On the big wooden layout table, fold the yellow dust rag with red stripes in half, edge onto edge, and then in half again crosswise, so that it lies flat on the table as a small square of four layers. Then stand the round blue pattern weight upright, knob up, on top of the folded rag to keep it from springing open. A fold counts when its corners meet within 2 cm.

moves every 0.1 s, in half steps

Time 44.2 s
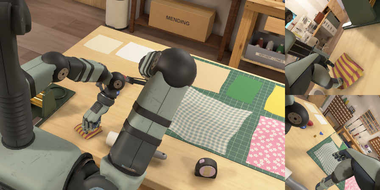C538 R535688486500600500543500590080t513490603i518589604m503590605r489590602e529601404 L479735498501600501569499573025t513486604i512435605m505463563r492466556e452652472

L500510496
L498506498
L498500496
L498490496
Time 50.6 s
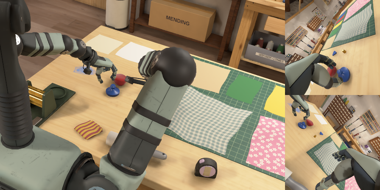C538 R534687486500600500543499590080t513490603i518589604m503590605r489590602e529601404 L487716555513599508415515450036t512485604i519437606m505436605r492467556e416647489

L500516550504464496500
L499508530502478496500
L498502510502492498500
hold
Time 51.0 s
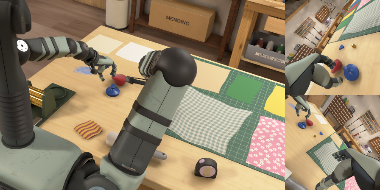C538 R534688486500600500543500590080t513490603i518589604m503590605r489590602e529601404 L487719562514598511425518436036t512485604i519437606m505436605r492467556e420652489

L498498496
hold
hold
hold
L502498496
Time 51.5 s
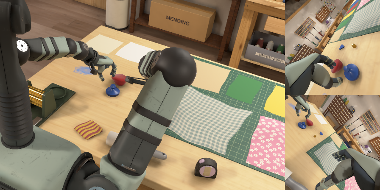C538 R534688486500600500543499590080t513490603i518589604m503590605r489590602e529601404 L487719562513598512425518437036t512485604i519437606m505436605r492467556e420652489

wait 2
L498498496
hold
L508508496
L526526493
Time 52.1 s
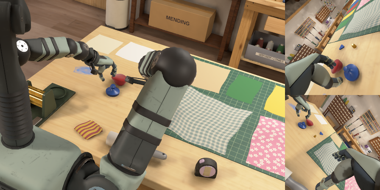C538 R534687486500600500543499590080t513490603i518589604m503590605r489590602e529601404 L488719562514598512425518437036t512485604i519437606m505436605r492467556e420653488

L532540493
L526546495
L512542498
L502536496
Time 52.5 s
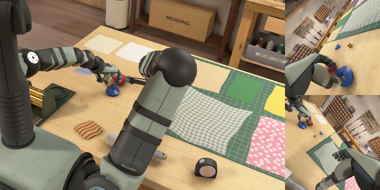C538 R535688486500600500543500590080t513490603i518589604m503590605r489590602e529601404 L493729562513598511425517437036t512485604i519437606m505436605r492467556e427661487

L498522496
hold
hold
hold
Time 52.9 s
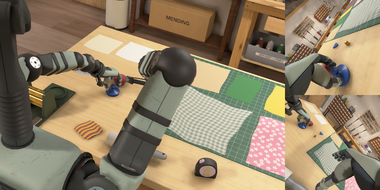C538 R534687486500600500543499590080t513490603i518589604m503590605r489590602e529601404 L494732562513598512425518437036t512485604i519437606m505436605r492467556e428664487

hold
hold
L496496496
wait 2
L498498496
hold
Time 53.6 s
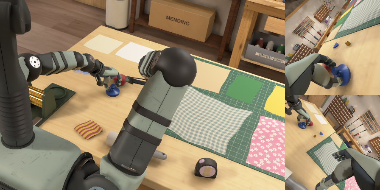C538 R534687486500600500543499590080t513490603i518589604m503590605r489590602e529601404 L493731562513598512425518437036t512485604i519437606m505436605r492467556e428664487

Lt500499500i500504499m500502500
Lt500495500i500507499m500505500
Lm500505500
Li500504500m500505500
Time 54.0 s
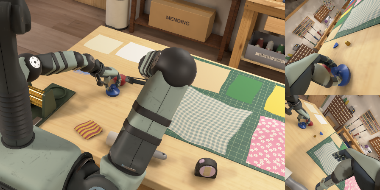C538 R534688486500600500543499590080t513490603i518589604m503590605r489590602e529601404 L493732562513598512425518437026t513481604i519443605m505441605r492467556e428664487

Lt500497500i500504500m500505500
Lt500497500m500505500
Lt500496500i500504500m500505500
Lt500496500i500504500m500505500
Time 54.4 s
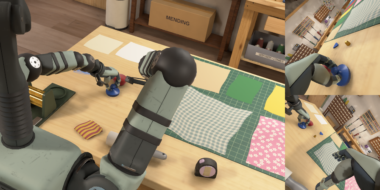C538 R534687486500600500543499590080t513490603i518589604m503590605r489590602e529601404 L493732562513598512425518437018t513478604i520447605m505447605r492467556e428664487

Lt500496500i500504500m500505500
Lt500501500i500499500m500505500
Lt500499500i500501500m500501500
Lt501492498i500504499m500503498r500499499
Lt501485496i499507498m499505497r500500497
Lt501487496
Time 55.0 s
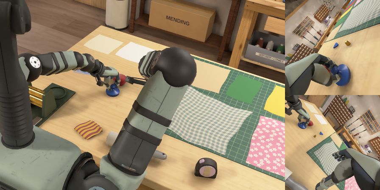C538 R534688486500600500543499590080t513490603i518589604m503590605r489590602e529601404 L493732562513598512425518437014t513476604i520448605m505450605r492466554e428664487

Li499507498m500506498r500500498
Lt501488497r500500498
Lr500500498
Lr500500498
hold
Lt501487496m499506497r500500498
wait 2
Lr500499498
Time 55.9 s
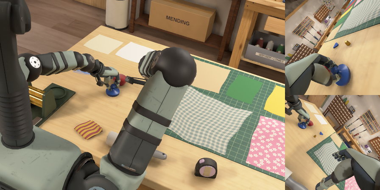C538 R534687486500600500543499590080t513490603i518589604m503590605r489590602e529601404 L493732562513598512425518437014t513476604i520448605m505450605r492466549e428664487

Li498508497
hold
Lt501486496r500499499
hold
Lr500499499
Lt502485496
Lm500506497r500499500
Lt502485495
L498490494t502484495i499509497
L496456490m500507497
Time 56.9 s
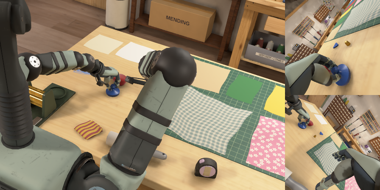C538 R534688486500600500543500590080t513490603i518589604m503590605r489590602e529601404 L493731562513598511425517437014t512475604i520448605m505450605r492464547e428664487

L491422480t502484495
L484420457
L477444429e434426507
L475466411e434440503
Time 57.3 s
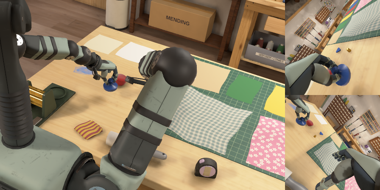C538 R534687486500600500543499590080t513490603i518589604m503590605r489590602e529601403 L490717552514598512425518436014t513475604i520448605m505450605r492464547e417647488

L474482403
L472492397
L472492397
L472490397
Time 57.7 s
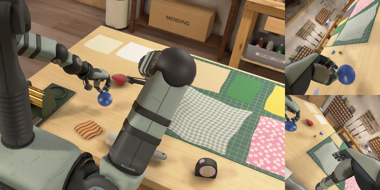C538 R534687486500600500543500590080t513490603i518589604m503590605r489590602e529601404 L485715532514598512425519437000t513466602i519454603m505456603r492464547e404637487

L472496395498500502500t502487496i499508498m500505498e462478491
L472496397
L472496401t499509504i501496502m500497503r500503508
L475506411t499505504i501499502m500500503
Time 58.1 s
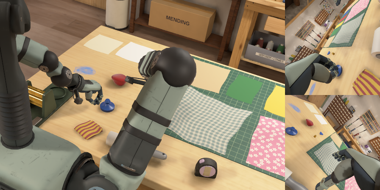C538 R534687486500600500543500590080t513490603i518589604m503590605r489590602e529601404 L479715511513598512425518436000t513466603i519454604m505456604r492466551e396632484

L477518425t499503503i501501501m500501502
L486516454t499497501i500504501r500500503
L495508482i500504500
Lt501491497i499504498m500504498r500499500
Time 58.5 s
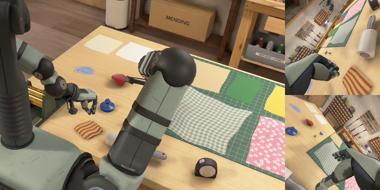C538 R534687486500600500543499590080t513490603i518589604m503590605r489590602e529601404 L477718504513598512425518436000t512466605i520456606m505457605r492467555e395631484

Lt502485494i498508496m499508496r500500497
Lt502483493i498507497m499509496
L502498506t501488495i499505498m499506497r500500498
L509500530498498504500t500499499i500497500m500496500r500500501
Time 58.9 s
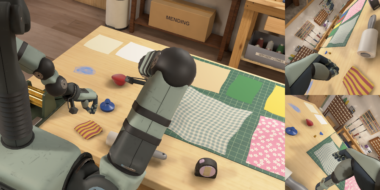C538 R534687486500600500543499590080t513490603i518589604m503590605r489590602e529601404 L477718505513599511425517436000t513462604i520457605m505459605r492466553e395631484

L518502551494498506500t500515501i501485501m501483502r500500502
L523502565492498508500t500522501i500480501m501480501r500500503
L523502565492498508500t500522501i500484500m500485500
L521502565494498508500i499489499m500489499r500500501
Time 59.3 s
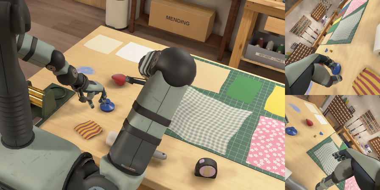C538 R534688486500600500543500590080t513490603i518589604m503590605r489590602e529601404 L482718518507600506425509434030t513482605i520439606m505440605r492466556e402632485

L520502563494498508500
L520502561494498508500
L520500559494498506500
L516502551494498506500
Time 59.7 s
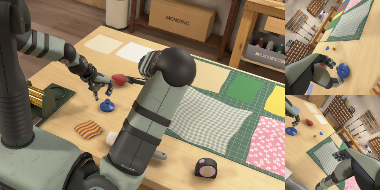C538 R534687486500600500543499590080t513490603i518589604m503590605r489590602e529601404 L485719531502600501426502433039t513486605i520435605m505435605r492466556e411635486

L512500540496498504500
L507498520
hold
hold
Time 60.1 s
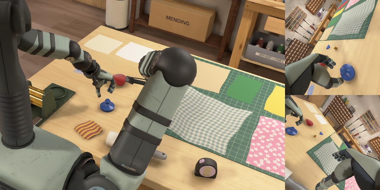C538 R534688486500600500543499590080t513490603i518589604m503590605r489590602e529601404 L487719535500600500426500433039t513486605i520435605m505435605r492466556e415637486

hold
hold
hold
L500502500
L500502500
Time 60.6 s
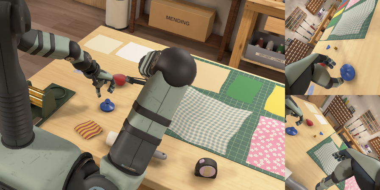C538 R534688486500600500543499590080t513490603i518589604m503590605r489590602e529601404 L487720535500600500426500433039t513486605i520435605m505435605r492466556e415637486

hold
hold
L512518502
L522540505
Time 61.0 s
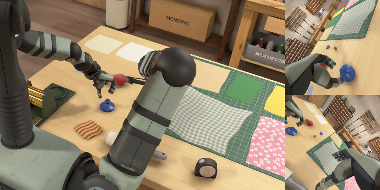C538 R534687486500600500543499590080t513490603i518589604m503590605r489590602e529601404 L488722536500600500426500433039t513486605i520435605m505435605r492466556e416638486

L518550503
L508544502
L502536498e508534506
L498528496
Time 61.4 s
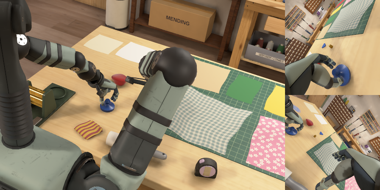C538 R535688486500600500543500590080t513490603i518589604m503590605r489590602e529601404 L490731537500600500426500433039t513486605i520435605m505435605r492466556e420645487

L498516498
hold
hold
hold
Lt500497500i500501500m500501500
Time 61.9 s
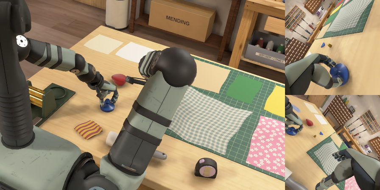C538 R534688486500600500543499590080t513490603i518589604m503590605r489590602e529601404 L490733537500600500426500433039t513486605i520435605m505435605r492466556e420647488

Lt500494500i500505500m500505500
hold
Lt500495500m500505500
Lt500496500i500504500m500505500
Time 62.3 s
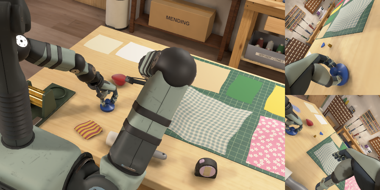C538 R534687486500600500543499590080t513490603i518589604m503590605r489590602e529601404 L490733537500600500426500433028t513480605i520439605m505441605r492466556e420647488

Lt500496500i500504500m500505500
Lt500496500m500505500
Lt499501500i500504500m500505500
Li500504500m500505500
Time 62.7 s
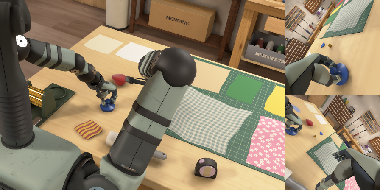C538 R534687486500600500543499590080t513490603i518589604m503590605r489590602e529601404 L490733537500600500426500433021t513479605i520444605m505447605r492466556e420647488

Lm500505500
Li500504500m500505500
Lm500499500
L498498496i500504501m500499500
Li500504501
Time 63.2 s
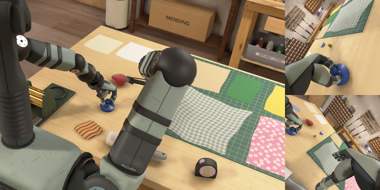C538 R534688486500600500543500590080t513490603i518589604m503590605r489590602e529601404 L490733537500600500426500433019t512480605i520449605m505448606r492466556e420647488

Li500505500
Lt501494499i500503499m500503499
Lt501486497i499506497m500506497r500500498
Lt501485496i499506497m500506497
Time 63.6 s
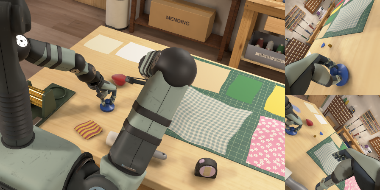C538 R534688486500600500543499590080t513490603i518589604m503590605r489590602e529601404 L490733537500600500426500433015t513478604i520451606m505450605r492466555e420647488

Lt501484496i498507497m499507497r500500497
Li498508497
Lr500500498
Lr500500498
Lt501485495r500500498
hold
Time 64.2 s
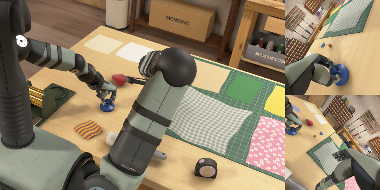C538 R534687486500600500543499590080t513490603i518589604m503590605r489590602e529601404 L490733537500600500426500433014t512477604i520451605m505450605r492466551e420647488

Lr500500498
hold
hold
Lt501485496r500499498
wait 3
Lr500499499
L498496496
hold
hold
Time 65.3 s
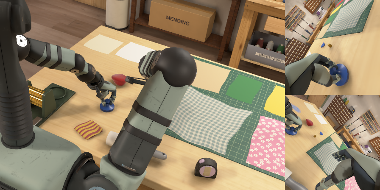C538 R534688486500600500543500590080t513490603i518589604m503590605r489590602e529601404 L490733537500600500426500433014t512477604i520451605m505450605r492464547e420647488

L500496498
hold
L500492496
L496466490
L491440480t500484495m500508496r500499500
L484438461t501482494i499509497m500509496
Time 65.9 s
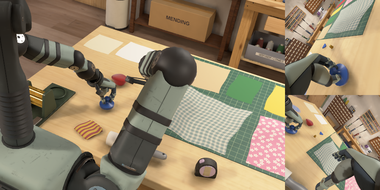C538 R534688486500600500543500590080t513490603i518589604m503590605r489590602e529601404 L490729536500600500426500433014t512477604i520451605m505450605r492464547e418642487

L478456439t501480493i498510496m500510495
L471474429t502479492i498510496
L471486427m500511495
L471494425t502479493e468484497
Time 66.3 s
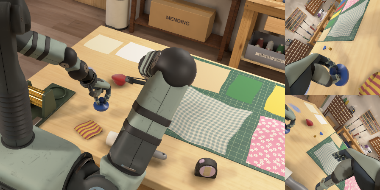C538 R534687486500600500543499590080t513490603i518589604m503590605r489590602e529601404 L484721522500600501426501433013t512476604i520452605m505450605r492463547e410634485

L473496425
L473498427
L473504431
L476512445
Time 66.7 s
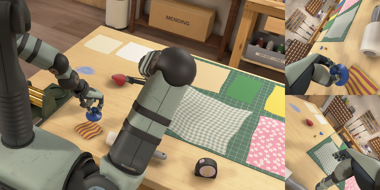C538 R534687486500600500543500590080t513490603i518589604m503590605r489590602e529601404 L479722507500600501426501433013t511476604i520452605m506450605r492463547e405631484

L482514459
L491510476
hold
hold
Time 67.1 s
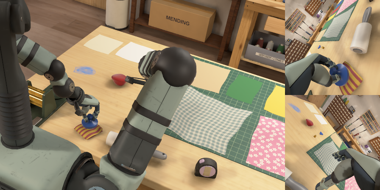C538 R534687486500600500543500590080t513490603i518589604m503590605r489590602e529601404 L477724502500600500426501432013t511476604i520452605m506450605r492463547e404631485

hold
L496506498
L492518498
L492524498
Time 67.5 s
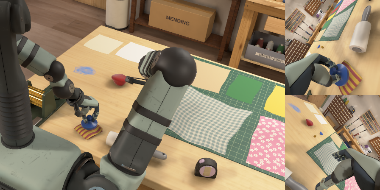C538 R534687486500600500543499590080t513490603i518589604m503590605r489590602e529601404 L476726502500600500426500433013t511476604i520452605m506450605r492463547e404632485

L496522498
L500518498
L500514498
L500506498t503479492
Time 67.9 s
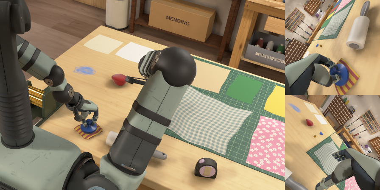C538 R534688486500600500543500590080t513490603i518589604m503590605r489590602e529601404 L476731502500600500426500433013t511476604i520452605m506450605r492463547e405635486

hold
hold
L500500498t502489497i499505498m499506497
Lt500500501i500501500m500501500
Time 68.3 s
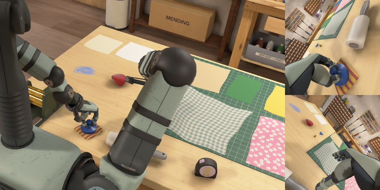C538 R534687486500600500543499590080t513490603i518589604m503590605r489590602e529601404 L476731502500600500426500433014t512477604i520451605m506449605r492463547e405635486

L500498498t500501500i500499500m500499500
hold
Lt500500499i500499500m500498500
Li500498500
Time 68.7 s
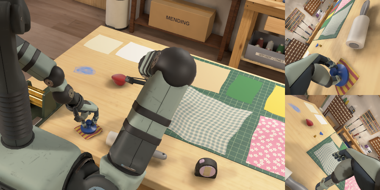C538 R534687486500600500543499590080t513490603i518589604m503590605r489590602e529601404 L476731502500600500426500433018t511479604i520450605m506448605r492463547e405635486

Lt500504500i500495500m500495500
Lt501508500i500489500m500491500r500501504
Lt501510500i500487500m500488500
Li500488500m499490500r500501504
